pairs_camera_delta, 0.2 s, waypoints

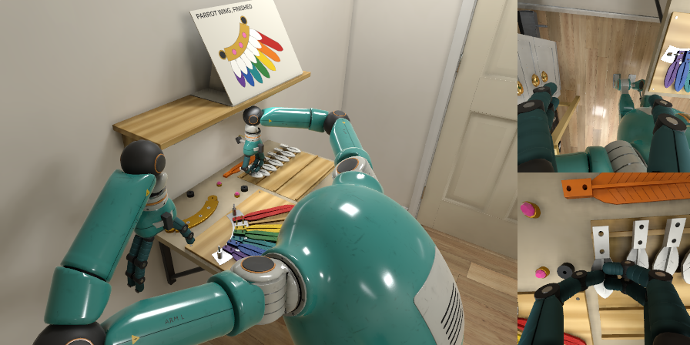R -23 -2 1392, -1 85 53, 60 -42 68, 0, tips 0 -8 130, 12 7 131, -12 7 130. L -195 178 737, 1 85 53, 58 -44 69, 126, tips 0 75 145, 12 -74 147, -12 -74 147. Base. Camera 774, -2 -85 -53

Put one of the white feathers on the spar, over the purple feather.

R: position x=-3 y=+13 z=-31 thumb thumb_x=+0 thumb_y=+7 thumb_z=-5 index index_x=+0 index_y=-6 index_z=-3 middle middle_x=+0 middle_y=-5 middle_z=-2 | L: position x=+0 y=+0 z=+0 | base forward=+0 left=+0 turn_left=+0.0
